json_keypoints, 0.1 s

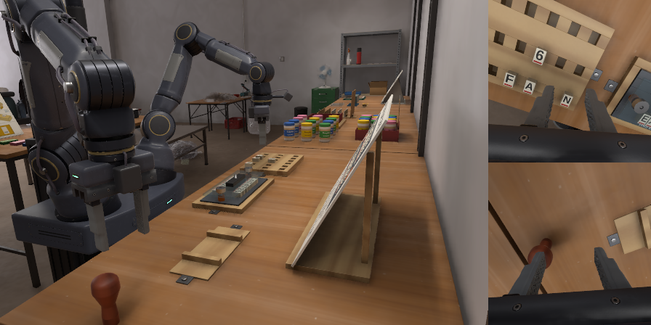R 430 -429 119, 0 0 -100, 33 94 0, 60. L 403 313 112, 0 0 -100, 29 -96 0, 38. Base. Camera 798 -829 361, -37 89 -26, 93 37 -4
{"right": {"points": [430.2, -429.7, 239.0, 416.7, -466.7, 118.9, 442.9, -391.4, 119.2]}, "left": {"points": [403.6, 313.4, 232.4, 411.6, 285.3, 112.4, 394.9, 340.9, 112.3]}, "base": [0.0, 0.0, 0.000]}

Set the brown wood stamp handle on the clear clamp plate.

{"right": {"points": [433.2, -466.7, 238.3, 425.9, -506.4, 118.4, 440.0, -428.0, 118.1]}, "left": {"points": [403.8, 313.5, 232.3, 411.8, 285.4, 112.3, 395.1, 341.0, 112.2]}}
